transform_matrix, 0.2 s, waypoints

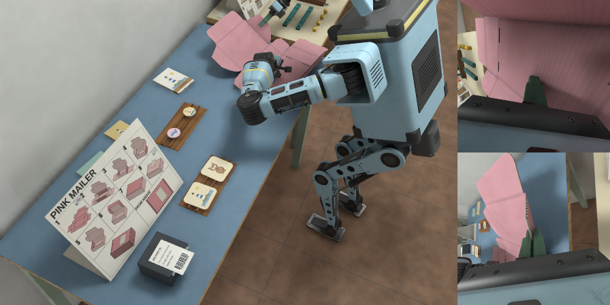R 638 -136 908, 38 64 -67, 33 -77 -55, 2. L 436 30 815, 0 -64 -77, 0 77 -64, 0. Base. Camera -253 1346 2041, 38 -52 -77, -81 -59 0
right matrix: 0.864 0.326 0.384 0.638 0.006 -0.768 0.640 -0.136 0.504 -0.551 -0.666 0.908; gripper: 0.002
left matrix: -1.000 -0.004 -0.004 0.436 0.000 0.768 -0.640 0.030 0.005 -0.640 -0.768 0.815; gripper: 0.000
base: 0.000 0.000 0.000

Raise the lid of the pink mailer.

right matrix: 0.792 0.402 0.460 0.623 0.003 -0.755 0.655 -0.137 0.610 -0.518 -0.600 0.926; gripper: 0.000
left matrix: -1.000 -0.011 -0.007 0.436 -0.004 0.779 -0.627 0.030 0.012 -0.627 -0.779 0.802
